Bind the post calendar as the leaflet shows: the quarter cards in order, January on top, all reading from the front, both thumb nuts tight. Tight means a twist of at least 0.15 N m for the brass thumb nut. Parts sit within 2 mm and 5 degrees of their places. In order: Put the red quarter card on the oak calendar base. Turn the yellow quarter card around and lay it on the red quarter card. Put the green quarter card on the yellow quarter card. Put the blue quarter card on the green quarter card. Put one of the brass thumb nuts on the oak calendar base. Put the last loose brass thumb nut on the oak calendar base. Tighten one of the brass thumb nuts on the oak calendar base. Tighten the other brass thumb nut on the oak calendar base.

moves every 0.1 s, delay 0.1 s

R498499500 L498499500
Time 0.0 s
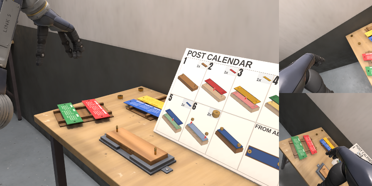C519 R442545447500600499554501584096t515488623i521606624m504606625r487607622l472604602e417560390 L391530534500600500445499416096t515512623i521394624m504394625r487393622l472396602e331540494

hold
Li501500500r500511501l500502501
Li502500500m501500500r500542494l502524507
Lm502500500r502564467l506554496
Li502500500r503552448l507562468
Lr502525456l504539454
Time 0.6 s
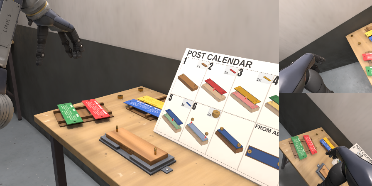C519 R442545447500600499554501584096t515488623i521606624m504606625r487607622l472604602e417560390 L391530534500600500445499416096t515512623i523395624m505394625r488449604l476436606e331540494

Ll502512462
hold
Lr500499495l501499494
Lr500500498l500500498
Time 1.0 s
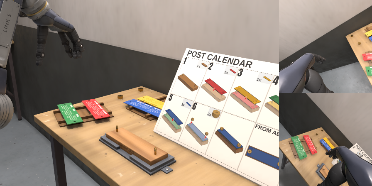C519 R442545447500600499554501584096t515488623i521606624m504606625r487607622l472604602e417560390 L391530534500600500445499416096t515512623i524395624m506394625r490461570l479461561e331540494

Ri501500500r500489501l500498501 Lr500500498l500500499
Ri502500500m501500500r500458494l502476507 Lr500500498
Rm502500500r502436467l506446496 Lr500500498
Rr503448447l507438468
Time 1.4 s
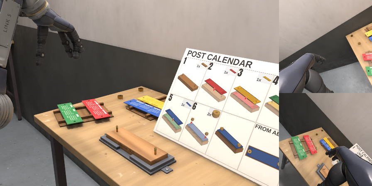C519 R442545447500600499554501584096t515488623i523605624m505606625r488564615l474578609e417560390 L391530534500600500445499416096t515512623i524395624m506394625r490460567l479461560e331540494

Ri501500500r502475456l504461454 Lr500499499
Rl502488462
hold
Rr500501495l501501494
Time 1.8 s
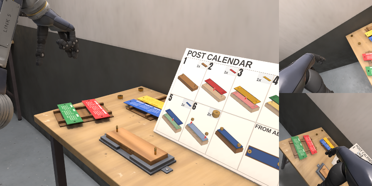C519 R442545447500600499554500584096t515488623i524605624m506606625r490539571l478539563e417560390 L391530534500600500445499416096t515512623i524395624m506394625r490460566l479461560e331540494

R499496499r500500498l500500498 L498497499
R499489499r500500498e500491500 L498490499e500490500
R498481500r500500498e500482500 L498481499e500481500
R497477500r500500498e500478501 L498476499e500477500
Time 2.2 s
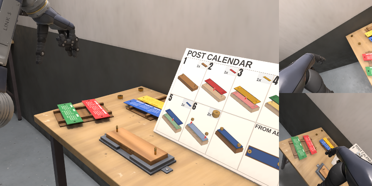C519 R443541447500600500554500584096t515488623i524605624m506606625r490539568l478539560e417556390 L391527534500600500445499416096t515512623i524395624m506394625r490460566l479461560e331535494

R498477499r500501499e500479501 L498477500e500477500
R499480499r500501499e499481500 L498481500e500481500
R499488500e498488499 L498489500e500489500
R498496500
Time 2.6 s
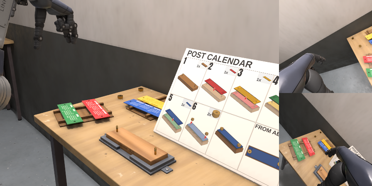C519 R443532447500600499554500584096t515488623i524605624m506606625r490540566l478539560e417548390 L391518534500600500445499416096t515512623i524395624m506394625r490460566l479461560e331527494

hold
hold
hold
L498499499
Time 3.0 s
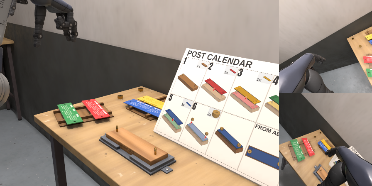C519 R443532447500600499554501584096t515488623i524605624m506606625r490540566l478539560e417548390 L391518534500600500445499416096t515512623i524395624m506394625r490460566l479461560e331527494

B501498499
B505494497
B510487494
B516479490
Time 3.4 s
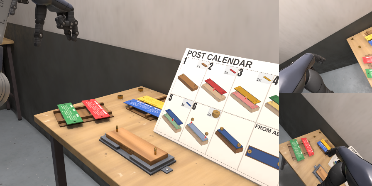C519 R447532446500600499555500584096t515488623i524605624m506606625r490540566l478539560e420548389 L396518533500600500444500417096t515512623i524395624m506394625r490460566l479461560e335527494

B521472487
B525467484
B529461482
B533456480
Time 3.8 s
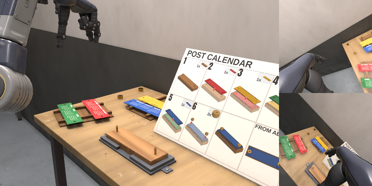C519 R465532440500600499559501581096t515488623i524605624m506606625r490540566l478539560e437548384 L418518530500600499441499419096t515512623i524395624m506394625r490460566l479461560e356527493

B536452478
B538449476
B539447474
B540445474
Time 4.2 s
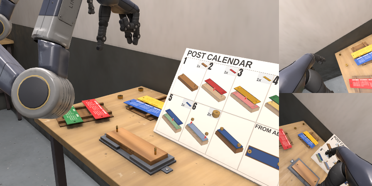C519 R494532429500600499564501577096t515488623i524605624m506606625r490540566l478539560e461548376 L454518522500600500435499424096t515512623i524395624m506394625r490460566l479461560e389527490

B541444474
B541445474
B540447475
B538449476
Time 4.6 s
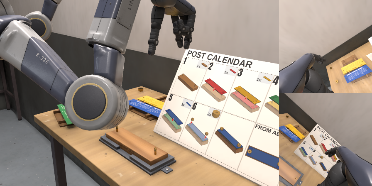C519 R528532413500600500571501571096t515488623i524605624m506606625r490540566l478539560e487548364 L496518509499600500429499430096t515512623i524395624m506394625r490460566l479461560e425527484

B536452477
B533456479
B529460482
B525466484
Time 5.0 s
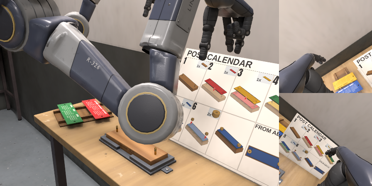C519 R549532402500600500575501567096t515488623i524605624m506606625r490540566l478539560e508548354 L522518499499600500425499434096t515512623i524395624m506394625r490460566l479461560e453528477

B521473487
B516479490
B511486493
B505493496
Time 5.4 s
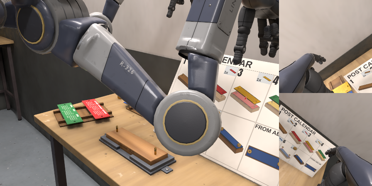C519 R561532394500600500577501564096t515488623i524605624m506606625r490540566l478539560e518548348 L537518493499600500423499437096t515512623i524395624m506394625r490460566l479461560e467528473

hold
hold
hold
hold
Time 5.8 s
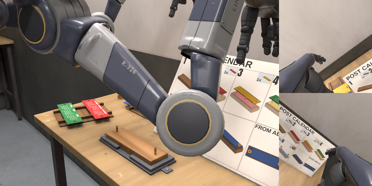C519 R559532394500600499577500564096t515488623i524605624m506606625r490540566l478539560e519548347 L536518493500600500423500437096t515512623i524395624m506394625r490460566l479461560e468528473

hold
hold
hold
hold
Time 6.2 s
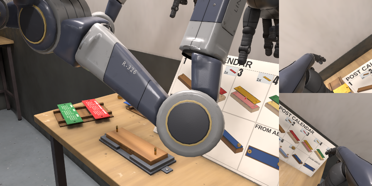C519 R560532394500600500577501564096t515488623i524605624m506606625r490540566l478539560e519548347 L537518492499600500422499437096t515512623i524395624m506394625r490460566l479461560e468527472

hold
L497501500t500499500i500501500m500501500
L491507501500501500500t500491501i500512501m500509500
L483515503t500489501i500514501m500512500
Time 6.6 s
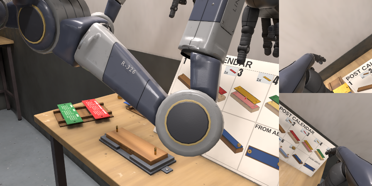C519 R560532394500600500577501564096t515488623i524605624m506606625r490540566l478539560e519548347 L535520493499600500422499437092t515507624i524402625m506399625r490460566l479461560e468529473

L474524505500502500500t500492501i500506500m500512500
L467531507500503500500t500495500i500504500m500505500
L461535507500504500500i500501500m501500500
L458535507500504500500t500493501i500505501m500501500r500500499l500500499
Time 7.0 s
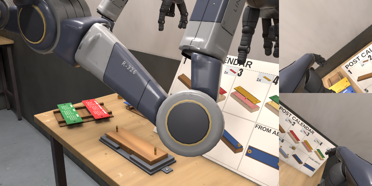C519 R560532394500600500577501564096t515488623i524605624m506606625r490540566l478539560e519548347 L523532495500600500420500441078t515500624i524408625m506406625r490460566l479461560e461547475

L458534508500503501500t500498500i500501500r500501500l501500500
L460534509499503501500t500494501i500503500m500504500r500500499l500500499
L459535509499504501500t500500499i500499500m500501500r500500501l500500501
L458535509500504501500t500501500i500499500m500501500
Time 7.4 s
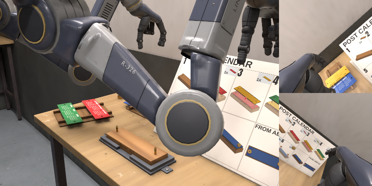C519 R560532394500600500577501564096t515488623i524605624m506606625r490540566l478539560e519548347 L505548499500600500416500445071t515495625i524410626m506409625r490460565l478461559e449565476

L456534509500503500500
L455534509500503500500
L456535509500504501500
L459536509500504501500
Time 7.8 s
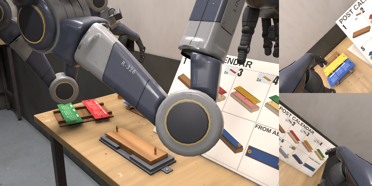C519 R560532394500600500577501564096t515488623i524605624m506606625r490540566l478539560e519548347 L484565503500600500413500450074t515498625i524409626m506409625r490460566l478461560e430580475

L462537508500503500500
L463537507500503500500
L462537508500504500500
L461536509500504500500
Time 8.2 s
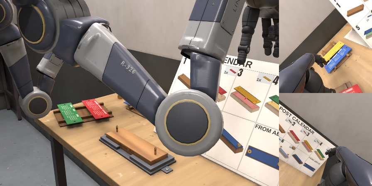C519 R560532394500600500577501564096t515488623i524605624m506606625r490540566l478539560e519548347 L468582506500600500411500455074t515498625i524409626m506409625r490460566l478461560e407588468

L463535507500503500500
L469534505500502500500
L480527503
L491518502
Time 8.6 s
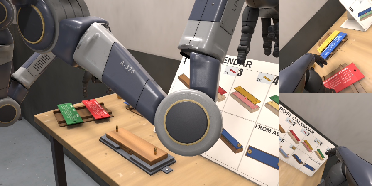C519 R560532394500600500577500564096t515488623i524605624m506606625r490540566l478539560e519548347 L457595508500600500409500458074t515498625i524409626m506409625r490460566l478461560e387589458

L497509501
L498503501
hold
hold
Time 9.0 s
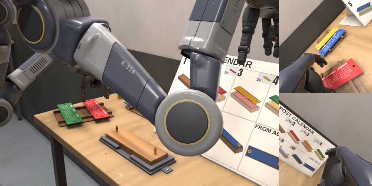C519 R560532394500600500577501564096t515488623i524605624m506606625r490540566l478539560e519548347 L457596509500600500410500457074t515498625i524409626m506409625r490460566l478461560e385589457

hold
hold
hold
L498499500
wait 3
L497508501499501500500
L496516501
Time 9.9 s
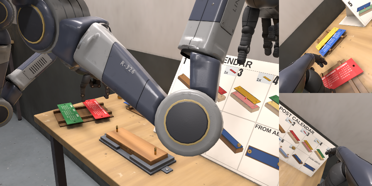C519 R560532394500600500577500564096t515488623i524605624m506606625r490540566l478539560e519548347 L456597508500600500409500458074t515498625i524409626m506409625r490460566l478461560e384588457

L496518502
L496518501
L498516501
L499513501
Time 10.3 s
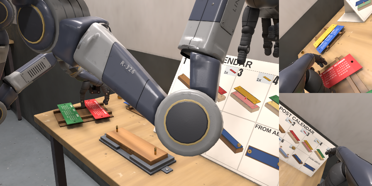C519 R560532394500600500577500564096t515488623i524605624m506606625r490540566l478539560e519548347 L455605509500600499409499458074t515498625i524409626m506409625r490460566l478461560e379587454

hold
L499502500
hold
hold
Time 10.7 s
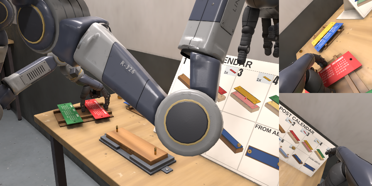C519 R560532394500600500577501564096t515488623i524605624m506606625r490540566l478539560e519548347 L455607509500600499409499458074t515498625i524409626m506409625r490460566l478461560e379587453

Lt500497500i500503500m500504500
Li500504500m500505500
Lt500497500i500504500m500505500
Lt500497500i500504500m500505500
Lt500497500i500504500m500505500
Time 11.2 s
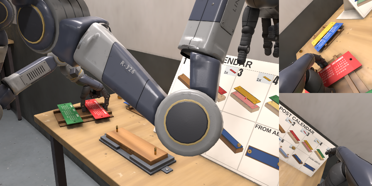C519 R560532394500600500577500564096t515488623i524605624m506606625r490540566l478539560e519548347 L455607509500600499409499458067t515495625i524413626m506414625r490460566l478461560e378587453

Lt500497500i500504500m500505500
Lt500497500i500504500m500505500
Lt500496500i500504500m500505500
Li500505500m500505500
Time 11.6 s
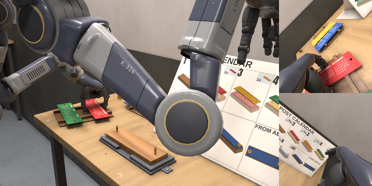C519 R560532394500600500577500564096t515488623i524605624m506606625r490540566l478539560e519548347 L455607509500600499409499458058t515492625i524418626m506420625r490460566l478461560e379587453

Lt500496500i500505500m500505500
Lt500501500i500505500m501500500
Li500502500m500499500
Lt500496499m500502499r500500499l501500499
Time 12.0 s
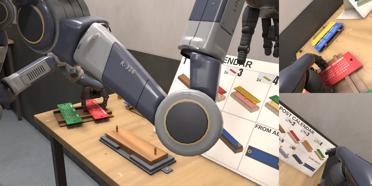C519 R560532394500600500577500564096t515488623i524605624m506606625r490540566l478539560e519548347 L455607509500600499409499458055t515492625i524423626m507422626r490460566l478461560e379587453

L498498501t500495500r500500497l501500497
L498495501t500495500
L499488500i500502500m500503500r500500497
L499481499r500499498l500499498
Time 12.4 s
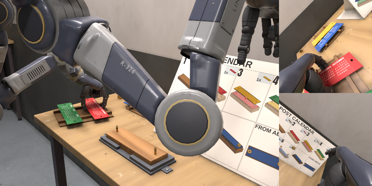C519 R560532394500600500577500564096t515488623i524605624m506606625r490540566l478539560e519548347 L455606509500600499409500458053t515491625i524422626m506422625r490460564l479461557e380587454

L501473496
L504470489500499501500
L512477476501498501500
L519486465501496500500
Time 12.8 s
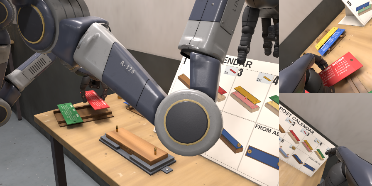C519 R560532394500600499577501564096t515488623i524605624m506606625r490540566l478539560e519548347 L457594506499600500410499457053t515491625i524422626m506423626r490459562l479460556e385589458

L522494457501495500500
L523499454501495501500
L524500455501496501500
L524498456501496500500
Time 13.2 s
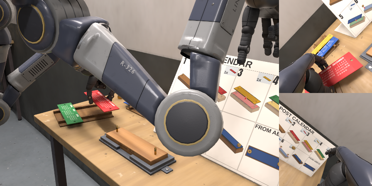C519 R560532394500600500577500564096t515488623i524605624m506606625r490540566l478539560e519548347 L469592485498600502413499450053t515491625i524422626m506423626r490459562l479460556e386589462

L524497455501495501500
L524497454501495501500
L524498454501495501500
L525498453501495501500
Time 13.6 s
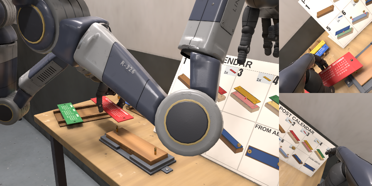C519 R560532394500600499577501564096t515488623i524605624m506606625r490540566l478539560e519548347 L479591467496600504417499445053t515491625i524422626m506423626r490459562l479460556e401589465

L526499453501495501500
L525501455501495500500e540491486
L523500457501496500500e536489482
L519499460500496501500
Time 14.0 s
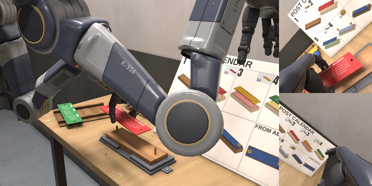C519 R560532394500600499577501564096t515488623i524605624m506606625r490540566l478539560e519548347 L492592445495600506422500438053t515491625i524422626m506423626r490459562l479460556e419585460

L512501472500497500500
L506504484500499500500
L502503494
hold
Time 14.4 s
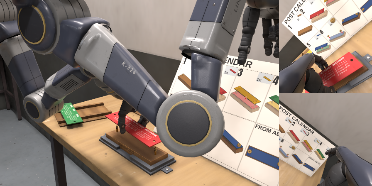C519 R560532394500600500577500564096t515488623i524605624m506606625r490540566l478539560e519548347 L496593436494600507424499435053t515491625i524422626m506423626r490459562l479460556e425583456

hold
hold
L499503502
L499506504500501499500
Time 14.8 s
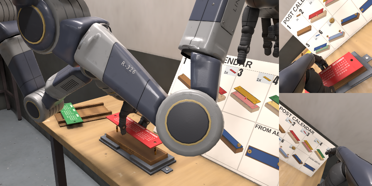C519 R560532394500600499577500564096t515488623i524605624m506606625r490540566l478539560e519548347 L496593436494600506423499436053t515491625i524422626m506423626r490459562l479460556e425583457

L499507504500502499500
L499506503
L499505502
L499503501
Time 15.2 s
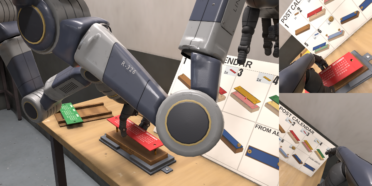C519 R560532394500600500577501564096t515488623i524605624m506606625r490540566l478539560e519548347 L496596438494600507422500437053t515491625i524422626m506423626r490459562l479460556e422584458

L499502500t501496500i499502499r500500499
L499502500500499500500
L499502500
L499501500
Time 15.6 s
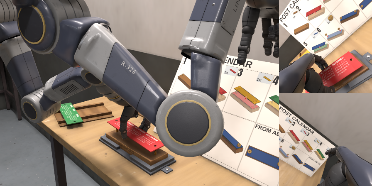C519 R560532394500600500577501564096t515488623i524605624m506606625r490540566l478539560e519548347 L496597438494600507423500436053t516491625i523423625m506423626r490459561l479460556e422584458

L499501501
L498501501
hold
L498500499500501500500
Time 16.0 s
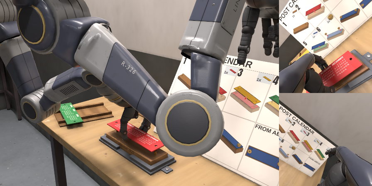C519 R560532394500600500577501564096t515488623i524605624m506606625r490540566l478539560e519548347 L496598438494600506423500436053t516491625i523423625m506423626r490459561l479460556e422584458

L499501498
L500501498
L501501499
L500501500500499499500
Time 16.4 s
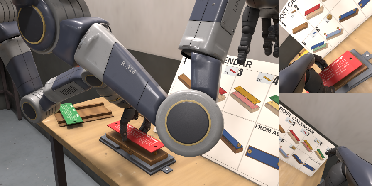C519 R560532394500600500577500564096t515488623i524605624m506606625r490540566l478539560e519548347 L497599437494600507422500437053t516491625i523423625m506423626r490459561l479460556e422584458

L499500501
L497500501500500500500
Lt499496500
hold
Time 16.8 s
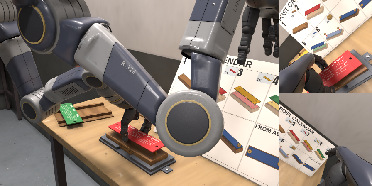C519 R560532394500600500577501564096t515488623i524605624m506606625r490540566l478539560e519548347 L497599438495600507423500436053t516491625i523423625m506423626r490459561l479460556e422584458

hold
L499496500501501502500
L499493499503502504500
L499492499504502505500
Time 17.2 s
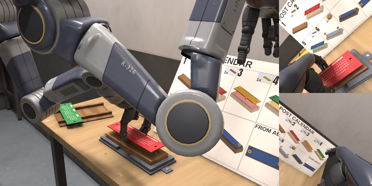C519 R560532394500600500577500564096t515488623i524605624m506606625r490540566l478539560e519548347 L497598438492599508422499437053t515491625i523423625m506423626r490459561l479460556e423584457

L499494499504502505500
hold
L499501501501499501500
L498503501
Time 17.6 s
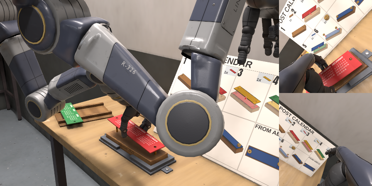C519 R560532394500600500577501564096t515488623i524605624m506606625r490540566l478539560e519548347 L497597438487598513421497438053t515491625i523423625m506423626r490459561l479460556e426582456

L498502500
L499501500
L499501501
hold
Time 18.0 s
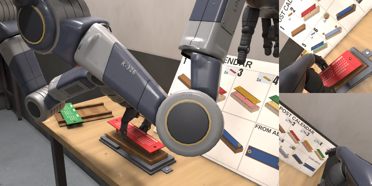C519 R560532394500600500577500564096t515488623i524605624m506606625r490540566l478539560e519548347 L496597438487598513422497438053t515491625i523423625m506423626r490459561l479460556e426582456

L497500501
L497500500
L497501500500501500500
L498501500
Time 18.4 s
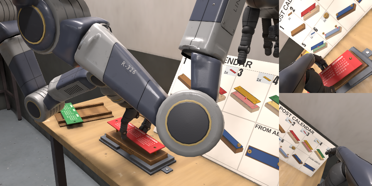C519 R560532394500600500577501564096t515488623i524605624m506606625r490540566l478539560e519548347 L496598438487598513421497438053t516491625i523423625m506423626r490459561l479460556e425583457

L500500499
L500500500500499499500
L500500500
L499500500
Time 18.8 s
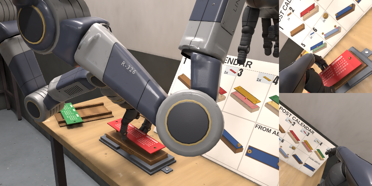C519 R560532394500600500577501564096t515488623i524605624m506606625r490540566l478539560e519548347 L497598438487598513422498438053t515491625i523423625m506423626r490459561l479460556e425583457

L498500500
hold
L498500501
hold
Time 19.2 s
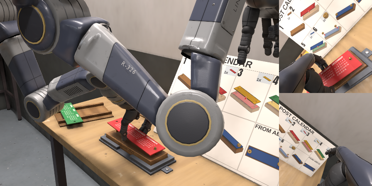C519 R560532394500600500577501564096t515488623i524605624m506606625r490540566l478539560e519548347 L496599438487598513422498438053t515491625i523423625m506423626r490459561l479460556e425583457

hold
L498502501497500499500
L498504501495500497500
L498503501496500497500
L497501501498500498500
